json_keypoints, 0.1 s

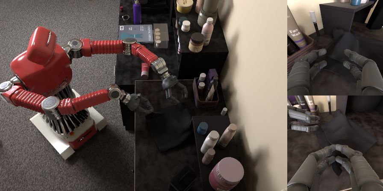R 766 252 81, 67 46 -59, 57 -82 0, 0, tips 18 -3 147, 18 6 147, -18 8 147, -18 -7 147. L 844 431 85, 86 -11 -49, -14 -99 -1, 45, tips 18 31 147, 18 -31 146, -18 -31 146, -18 31 147. Camera 1248 -284 1300, -39 40 -83, 72 70 0
{"right": {"points": [685.9, 197.0, 151.6, 760.1, 260.3, 81.0, 771.5, 243.9, 81.0], "thumb": [18.4, -3.1, 146.5], "index": [18.4, 6.1, 147.4], "middle": [-18.4, 7.8, 146.9], "ring": [-18.4, -6.7, 146.7]}, "left": {"points": [740.9, 445.2, 144.3, 839.9, 399.0, 84.9, 848.9, 463.8, 85.6], "thumb": [18.5, 30.7, 146.6], "index": [18.4, -30.7, 146.4], "middle": [-18.4, -30.5, 146.2], "ring": [-18.4, 31.1, 146.9]}}

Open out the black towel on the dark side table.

{"right": {"points": [685.8, 196.9, 151.9, 760.0, 260.3, 81.3, 771.4, 243.9, 81.4], "thumb": [18.4, 21.0, 131.1], "index": [18.4, -30.6, 121.8], "middle": [-18.4, -28.2, 123.0], "ring": [-18.4, 28.9, 122.7]}, "left": {"points": [734.3, 429.9, 156.9, 840.5, 391.0, 105.0, 844.3, 456.5, 105.2], "thumb": [18.4, 30.8, 146.5], "index": [18.4, -30.9, 146.4], "middle": [-18.4, -30.7, 146.2], "ring": [-18.4, 30.7, 147.0]}}
